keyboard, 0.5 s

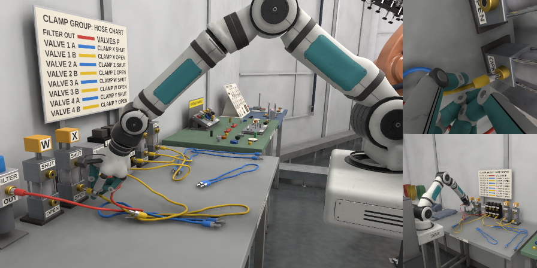R -289 343 795, -49 86 16, 4 -16 99, 23, tips 0 -16 147, -20 7 93, 16 21 146, -10 13 147, 12 4 124. Base. Camera 393, 0 22 98, 100 -1 0

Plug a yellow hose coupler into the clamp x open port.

> a1 f1 x1
